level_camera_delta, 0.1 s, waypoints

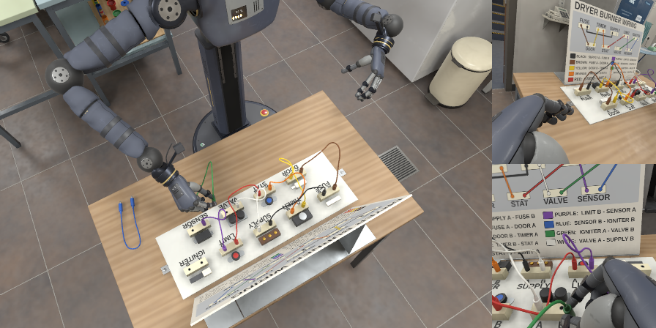R -148 1051 423, 66 74 11, 24 -8 -97, 1, tips 14 35 125, 16 58 126, 7 44 68, -10 41 60, -21 40 55. L 310 990 811, -76 59 -27, -27 9 96, 96, tips 15 12 123, 21 -106 124, 4 -106 125, -13 -107 122, -28 -104 102. Camera 1131, -4 89 46, 100 4 0

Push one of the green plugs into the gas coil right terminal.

R502501498505518499499t501506498i500496499m500500500r500500500l500500500 L500500500501500499500
